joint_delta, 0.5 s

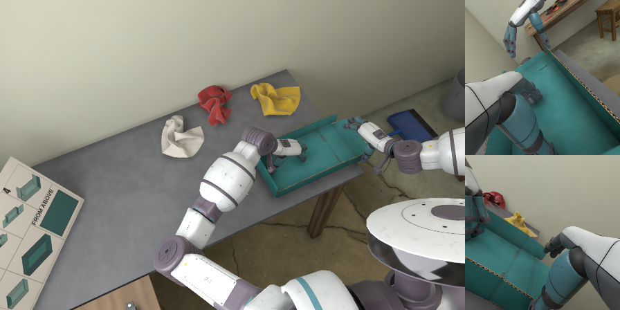R joints 119 70 -124 126 -5 -47 100, 667 -274 808, 38 5 -92, 92 13 38, 119, tips 21 -14 152, 30 130 153, 6 130 155. L joints 76 33 -57 99 74 -66 -31, 680 -7 761, 1 -2 -100, -15 99 -2, 110, tips 21 7 154, 30 -124 155, 6 -123 154. Torso joints 403. Base. Camera 47 354 2007, 51 -12 -85, -29 -96 -4

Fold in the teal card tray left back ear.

R516457508452543522493500t500500500i500500500m500500500 L500495493490497496499501t500498501i500500500m499495500 B500500500
